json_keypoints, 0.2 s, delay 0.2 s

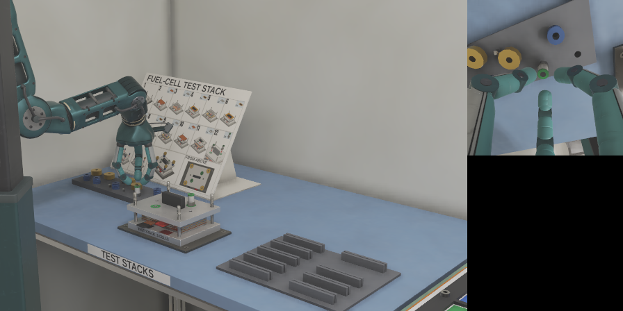R 370 -253 58, 0 0 -100, -100 0 0, 26, tips 0 -21 153, 19 11 152, -18 11 152. Base. Camera -1459 -525 641, 96 1 -27, 1 -100 0
{"arm": {"points": [370.3, -253.5, 177.8, 393.1, -253.4, 57.8, 347.2, -253.5, 57.9], "thumb": [0.0, -21.1, 152.6], "index": [18.5, 10.7, 152.4], "middle": [-18.5, 10.7, 152.4]}, "base": [0.0, 0.0, 0.000]}

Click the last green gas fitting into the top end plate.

{"arm": {"points": [370.8, -253.6, 171.6, 392.7, -253.6, 51.6, 348.5, -253.6, 51.6], "thumb": [0.0, -20.6, 152.3], "index": [17.5, 10.7, 152.4], "middle": [-17.5, 10.7, 152.4]}, "base": [0.3, 0.0, 0.000]}
